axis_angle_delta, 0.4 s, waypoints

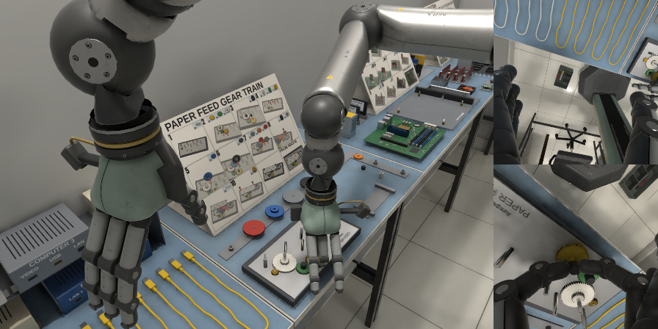R 389 17 841, -5 9 -99, -52 85 11, 8, tips 0 -15 128, 23 91 138, 0 10 131, -23 91 138. L 474 341 1121, 0 0 -100, 0 -100 0, 126, tips 0 76 145, 23 -74 147, 0 -74 147, -23 -74 147. Base. Camera 233 533 1426, 44 -71 -55, -87 -49 -5

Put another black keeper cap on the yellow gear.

right position: 0.1 -0.2 -0.3; rotation: 0.85 0.53 -0.04 1.3; gripper: 0.0; thumb: 0.0 0.2 -0.1; index: 0.0 0.0 0.0; middle: 0.0 -0.3 -0.1; ring: 0.0 -0.1 0.0
left position: 0.0 0.0 0.0
base: 0.0 0.0 0.0
